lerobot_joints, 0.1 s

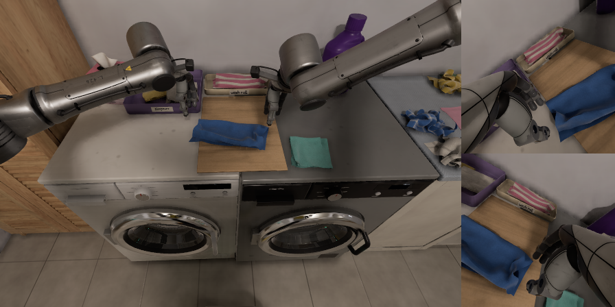R joints 109 51 -121 115 62 -46 111, 661 -116 116, -12 12 -99, 98 -14 -14, 40, tips 14 23 134, 25 79 136, 7 79 135, -11 79 132. L joints 65 48 -58 104 59 -76 60, 701 130 118, -16 -8 -98, -98 16 15, 40, tips 14 -23 134, 25 -79 136, 7 -79 136, -11 -79 131. Torso joints 703. Base. Head 0 49. Camera 135 0 548, 66 0 -76, 0 -100 0
{"right_j1.pos": 109.3, "right_j2.pos": 50.9, "right_j3.pos": -121.4, "right_j4.pos": 115.0, "right_j5.pos": 61.8, "right_j6.pos": -45.8, "right_j7.pos": 110.6, "right_grip.pos": 38, "right_thumb_x.pos": 14.0, "right_thumb_y.pos": 22.9, "right_thumb_z.pos": 134.2, "right_index_x.pos": 24.8, "right_index_y.pos": 78.9, "right_index_z.pos": 135.7, "right_middle_x.pos": 6.9, "right_middle_y.pos": 79.0, "right_middle_z.pos": 135.2, "right_ring_x.pos": -11.3, "right_ring_y.pos": 79.3, "right_ring_z.pos": 131.5, "left_j1.pos": 65.0, "left_j2.pos": 48.1, "left_j3.pos": -58.1, "left_j4.pos": 104.2, "left_j5.pos": 58.6, "left_j6.pos": -76.3, "left_j7.pos": 60.4, "left_grip.pos": 38, "left_thumb_x.pos": 14.0, "left_thumb_y.pos": -22.9, "left_thumb_z.pos": 134.4, "left_index_x.pos": 25.1, "left_index_y.pos": -78.8, "left_index_z.pos": 135.7, "left_middle_x.pos": 6.8, "left_middle_y.pos": -78.7, "left_middle_z.pos": 135.6, "left_ring_x.pos": -11.4, "left_ring_y.pos": -79.4, "left_ring_z.pos": 131.5, "t1.pos": 702.7, "forward.pos": 0.0, "left.pos": 0.0, "turn_left.pos": 0.0, "pan.pos": 0.0, "tilt.pos": 48.8}

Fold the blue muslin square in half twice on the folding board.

{"right_j1.pos": 107.7, "right_j2.pos": 49.9, "right_j3.pos": -121.5, "right_j4.pos": 115.2, "right_j5.pos": 56.7, "right_j6.pos": -46.2, "right_j7.pos": 115.5, "right_grip.pos": 42, "right_thumb_x.pos": 14.0, "right_thumb_y.pos": 20.9, "right_thumb_z.pos": 134.2, "right_index_x.pos": 24.8, "right_index_y.pos": 79.9, "right_index_z.pos": 135.7, "right_middle_x.pos": 6.9, "right_middle_y.pos": 80.9, "right_middle_z.pos": 135.2, "right_ring_x.pos": -11.3, "right_ring_y.pos": 81.2, "right_ring_z.pos": 131.5, "left_j1.pos": 63.6, "left_j2.pos": 47.1, "left_j3.pos": -58.7, "left_j4.pos": 105.0, "left_j5.pos": 55.2, "left_j6.pos": -74.7, "left_j7.pos": 61.9, "left_grip.pos": 38, "left_thumb_x.pos": 13.6, "left_thumb_y.pos": -22.7, "left_thumb_z.pos": 134.4, "left_index_x.pos": 25.0, "left_index_y.pos": -78.9, "left_index_z.pos": 135.7, "left_middle_x.pos": 6.8, "left_middle_y.pos": -78.7, "left_middle_z.pos": 135.5, "left_ring_x.pos": -11.4, "left_ring_y.pos": -79.7, "left_ring_z.pos": 131.5, "t1.pos": 702.9, "forward.pos": 0.1, "left.pos": 0.0, "turn_left.pos": 0.0, "pan.pos": 0.0, "tilt.pos": 48.8}
